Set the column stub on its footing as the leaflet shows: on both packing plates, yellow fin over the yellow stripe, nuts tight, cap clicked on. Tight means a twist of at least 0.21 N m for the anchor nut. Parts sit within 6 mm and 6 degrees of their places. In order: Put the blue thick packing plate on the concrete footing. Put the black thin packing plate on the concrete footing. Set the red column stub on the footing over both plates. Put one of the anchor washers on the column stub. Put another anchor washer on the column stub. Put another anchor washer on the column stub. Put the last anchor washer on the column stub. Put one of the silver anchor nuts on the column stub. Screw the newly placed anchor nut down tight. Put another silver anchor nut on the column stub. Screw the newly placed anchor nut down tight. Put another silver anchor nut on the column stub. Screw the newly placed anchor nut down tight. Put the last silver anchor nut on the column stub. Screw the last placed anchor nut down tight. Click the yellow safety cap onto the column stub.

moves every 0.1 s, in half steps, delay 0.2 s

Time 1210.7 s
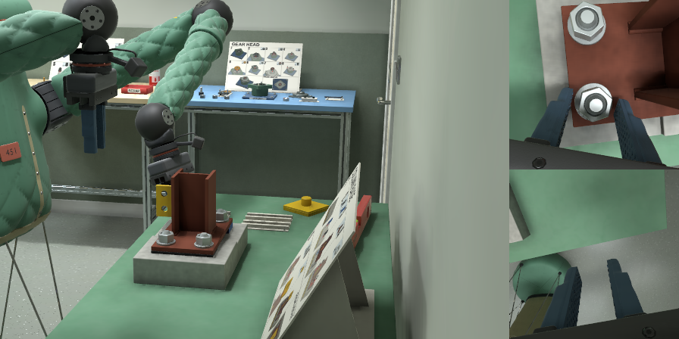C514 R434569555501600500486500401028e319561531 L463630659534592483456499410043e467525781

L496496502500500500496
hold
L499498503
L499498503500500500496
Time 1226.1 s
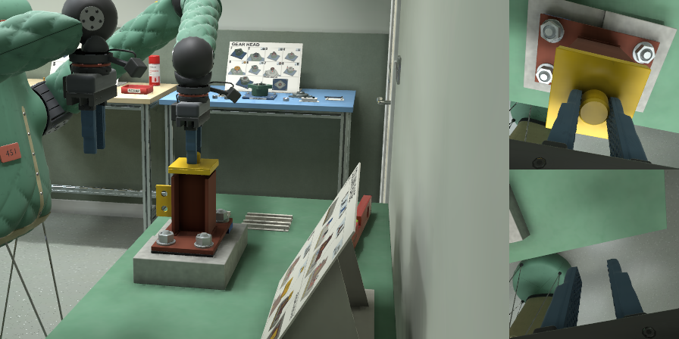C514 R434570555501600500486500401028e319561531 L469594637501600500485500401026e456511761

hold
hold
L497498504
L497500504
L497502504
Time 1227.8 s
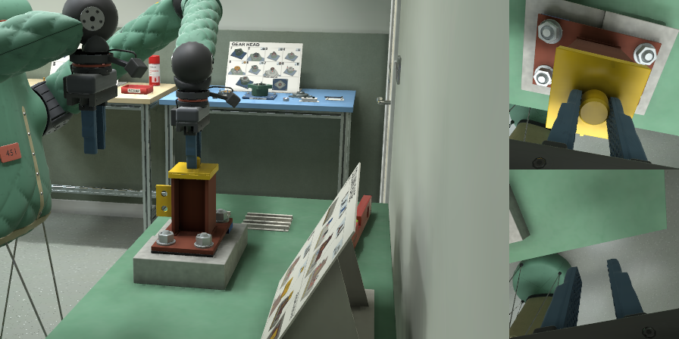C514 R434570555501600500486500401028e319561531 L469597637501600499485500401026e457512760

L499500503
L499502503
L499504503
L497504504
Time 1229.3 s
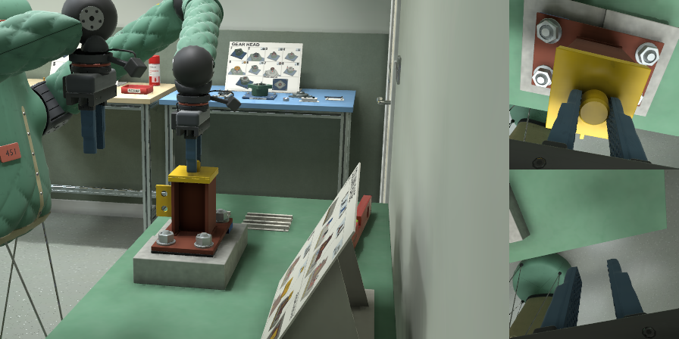C514 R434570555501600500486500401028e319561531 L469599637500600500485500401026e458513760

hold
L500502504
hold
hold
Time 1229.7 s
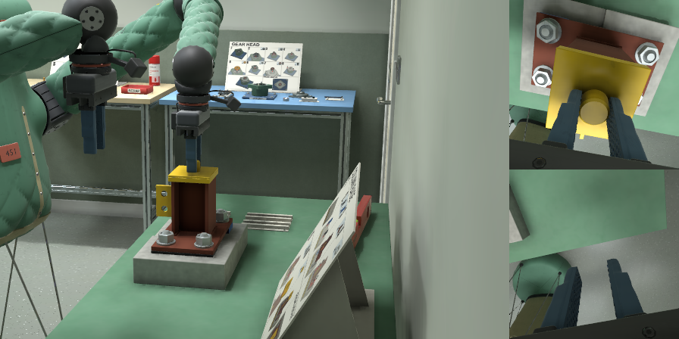C514 R434570555501600500486500401028e319561531 L469599637500600500485500401026e458513760

L502504504
L501504502
L497504499
hold
L496502502
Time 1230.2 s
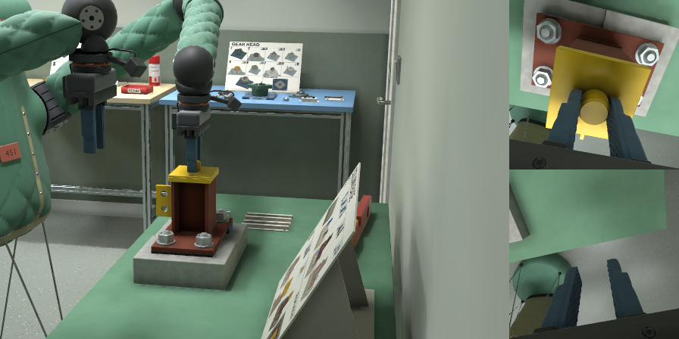C514 R434569555501600500486500401028e319561531 L469599637500600500485500401026e458514760

L495502503
L493504504
hold
L494502505
L492502506
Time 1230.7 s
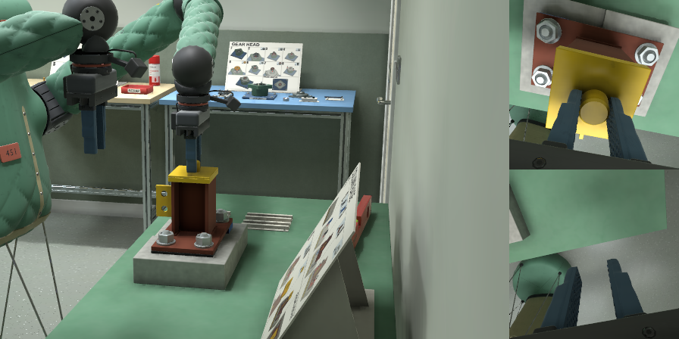C514 R434570555501600500486500401028e319561531 L469599637501600500485500401026e457513760

L493502508
L494504510
L496504509501500502500
L496502506
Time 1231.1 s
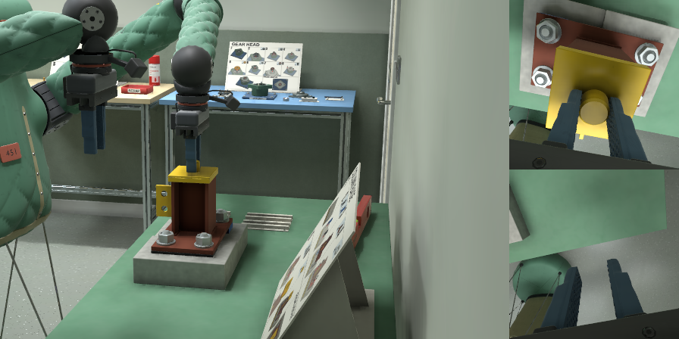C514 R434570555501600500486500401028e319561531 L469599637501600499486500401026e457513760

L500502504501498502500
L501504502
L503504501
L502504499
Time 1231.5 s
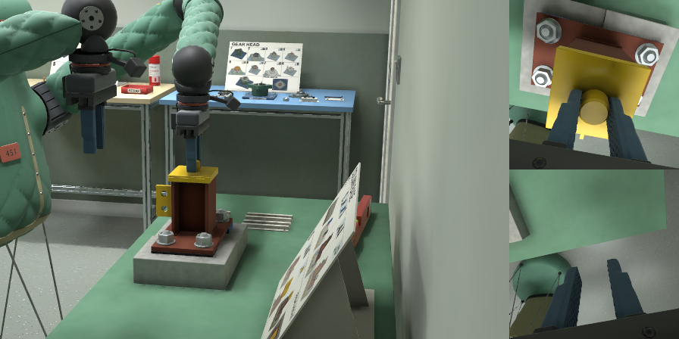C514 R434569555501600500486500401028e319561531 L469599637500600499486499401026e458513761

L502504499
hold
hold
hold
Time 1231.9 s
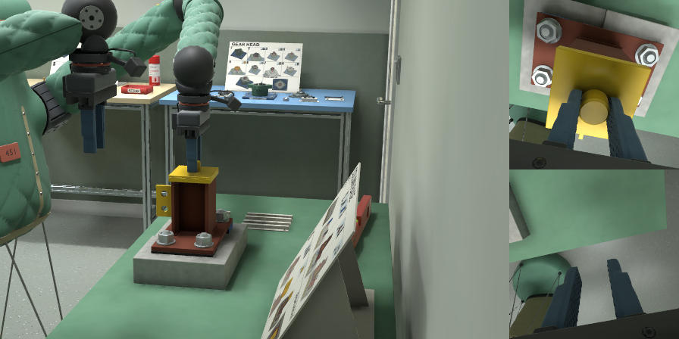C514 R434569555501600500486500401028e319561531 L469599637500600500486500401026e458514760

L504504503
L505502502
L507502501499500498500
L506504499499500498500
L507504501
L504502503500500500500
L500504504
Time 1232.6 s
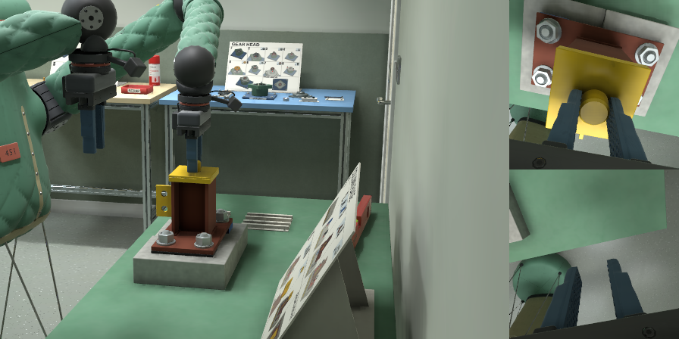C514 R434569555501600500486500401028e320561531 L469599637499600500486500401026e458514759

L500506504501500502500
L498506505
L498508505
hold
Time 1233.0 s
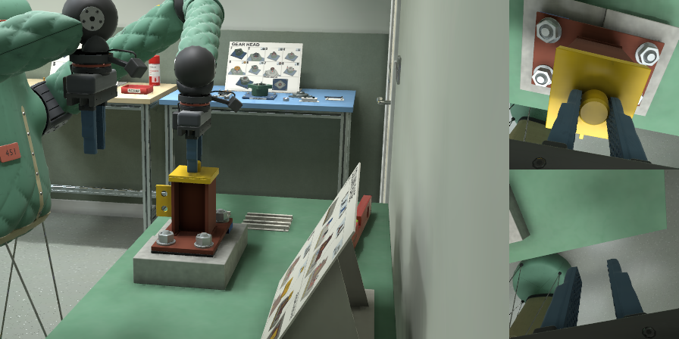C514 R434570555501600500486500401028e320561531 L469599637498600500486500401026e458515760

L499510503
L499512503500500500500
L499516503
L499518503497500499500
hold
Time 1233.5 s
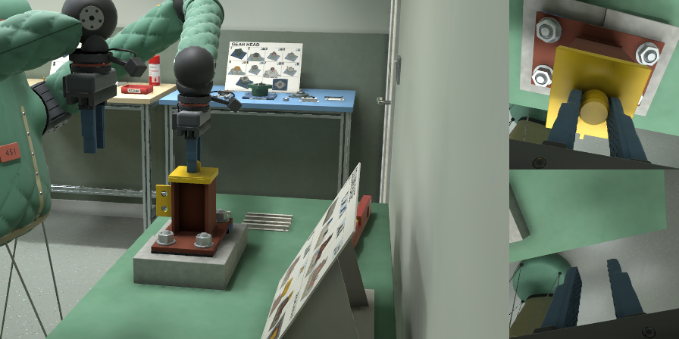C514 R434569555501600500486500401028e320561531 L469599637499600500486500401026e458514760

L499520503
L499522503500500500500
L499524503503500501500
L499498503500500500500
hold
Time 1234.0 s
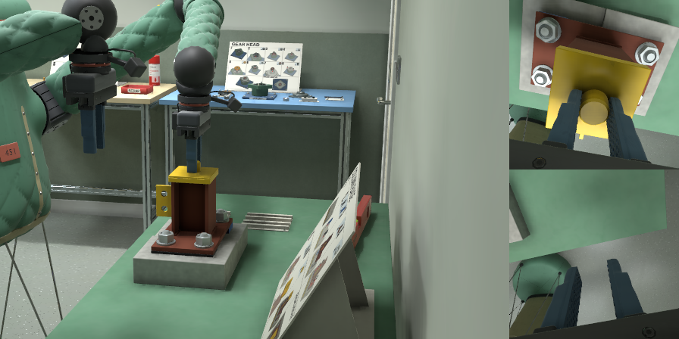C514 R434569555501600500486500401028e320561531 L469599637499600500486499401026e459515760

hold
hold
hold
L499496503
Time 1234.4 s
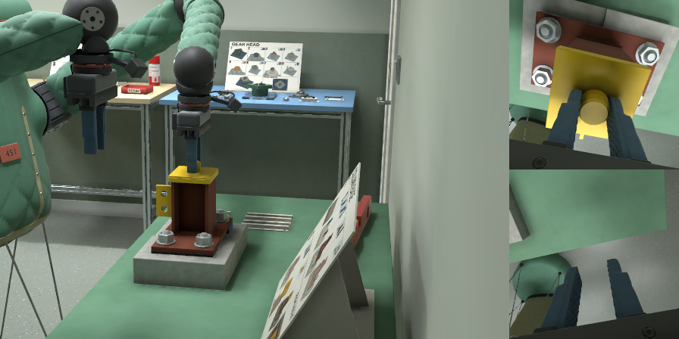C514 R434570555501600500486500401028e320561531 L469599637499600500486500401026e458514760

hold
hold
L499494503
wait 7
L499496503500500500519
hold
L499498503
hold
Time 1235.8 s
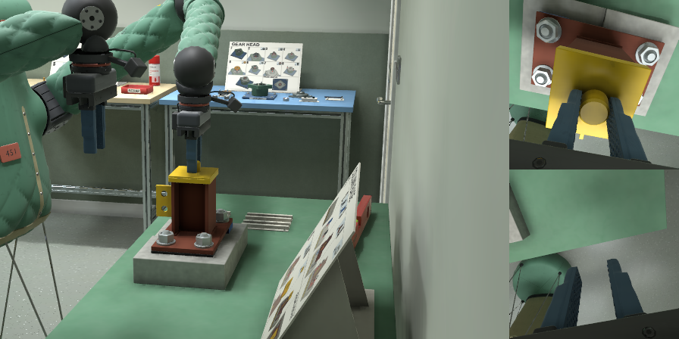C514 R434569555501600500486500401028e319561531 L469599637499600500486500401026e458514760

hold
L498496501
L498490501
L497484504
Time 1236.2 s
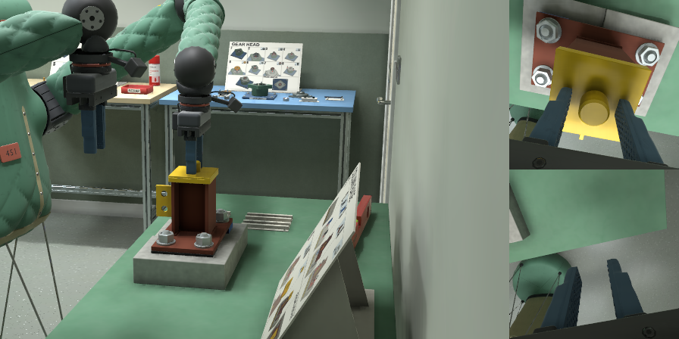C514 R434570555501600500486500401028e319561531 L469599637499600500486500401045e458514760

L498472505
L498460505
L499448503
L499438507
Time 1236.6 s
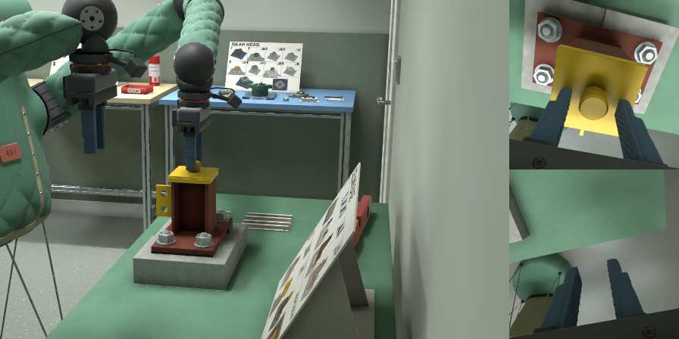C514 R434570555501600500486500401028e319561531 L469596637499600500486500401045e458513761

L503432528
L508434555
L511452580e500488561
L512474595e501494573
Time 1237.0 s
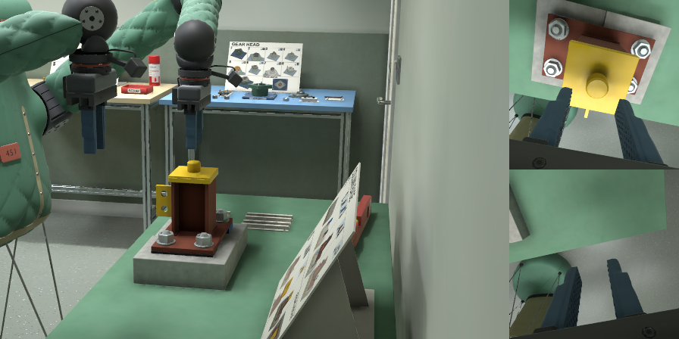C514 R434570555501600500486500401028e319561531 L469584639499600500486500401045e455509764

L515488600e504504579
L516494597500502500500e508512577
L515494600500506500500e506514582
L513494601500510500500e504516583
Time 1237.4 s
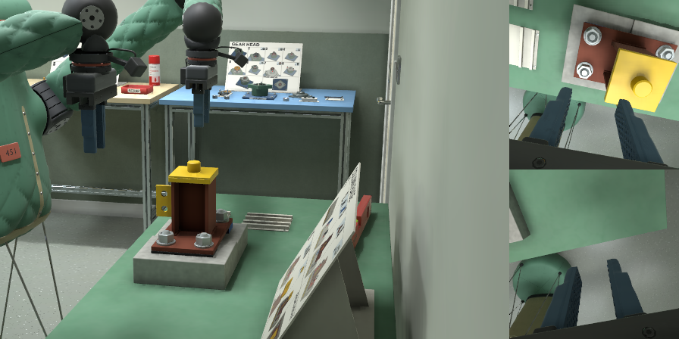C514 R434569556501600500486500401028e319561531 L472577657499600499486499401045e454506782

L512496604500512500500e503522581
L511494602500512500500e501524580
L511494602500514500500e498524580
L511490602502514499500
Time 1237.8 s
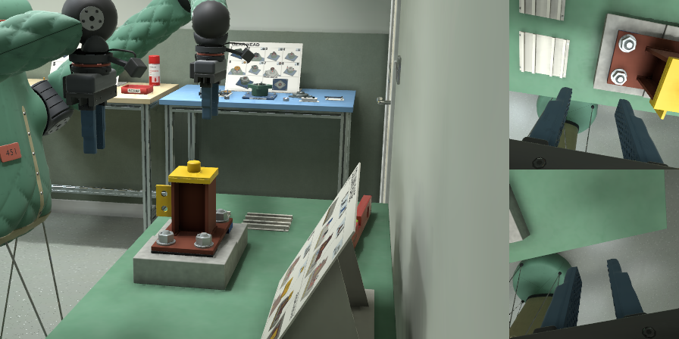C514 R434570555501600500486500401028e319561531 L475577678500600499479499402045e453508803

L513490601502512499500
L515492600500512500500
L517494604500514500500e486534579
L517494604500514500500e483532576
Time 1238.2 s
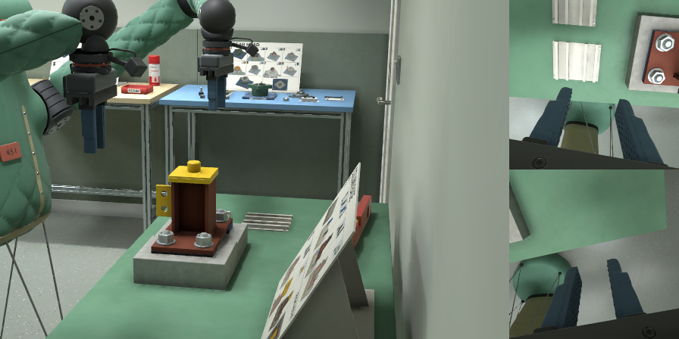C514 R434569555501600500486500401028e319561531 L479575702500600499469499405045e450515829

L516494602500512500500e482536574
L514494598502512499500e481536568
L513496588502514499500e484534557
L511496571500514500500e489530544
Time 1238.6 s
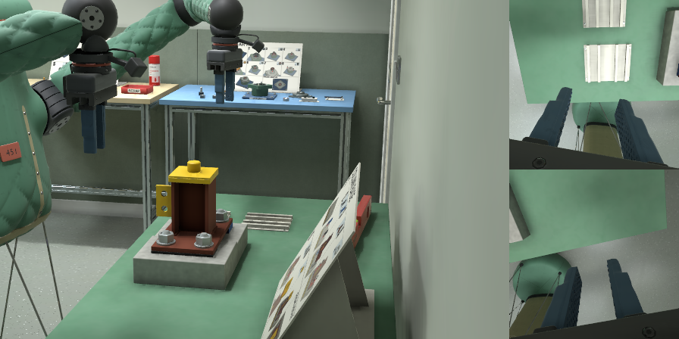C514 R434569555501600500486500401028e319561531 L482575721500600498461498408045e445520843

L509496558500512500500
L505496545500510500500
L502496530502508499500
L501498520502506499500
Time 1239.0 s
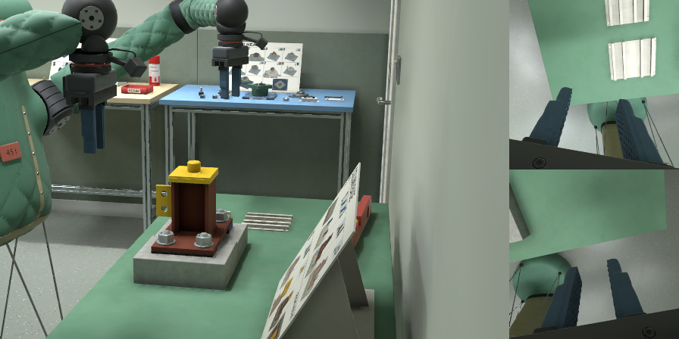C514 R434569555501600500486500401028e319561531 L485574737500600499452499412045e440527856

L498498510
L498498505
hold
hold
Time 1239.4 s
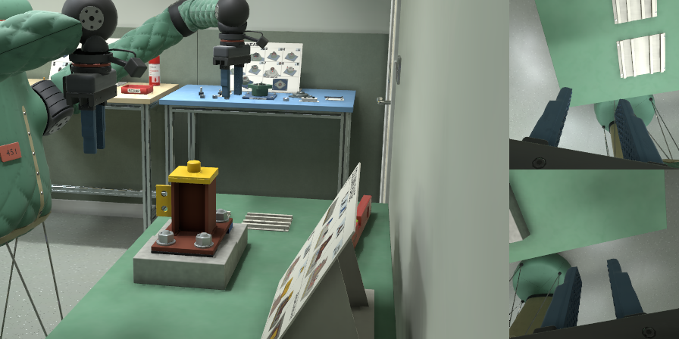C514 R434570555501600500486500401028e319562531 L485574741500600499448500415045e439529859

hold
hold
hold
hold
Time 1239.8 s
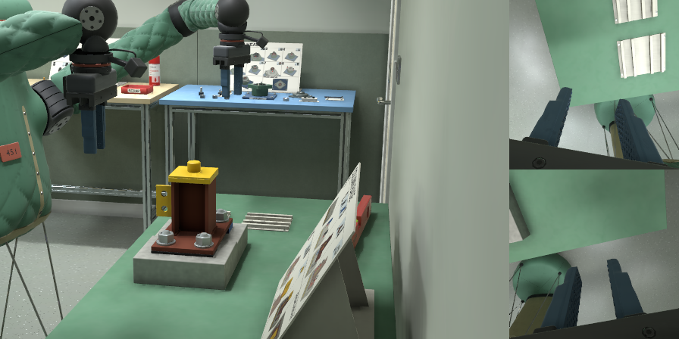C514 R434570555501600500486500401028e319561531 L485574741500600499448500415045e439529859

hold
hold
hold
hold
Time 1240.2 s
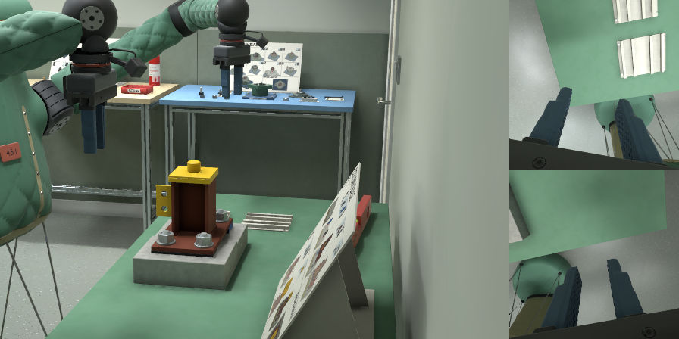C514 R434570555501600500486500401028e319561531 L485574741500600499448500415045e439529859

done
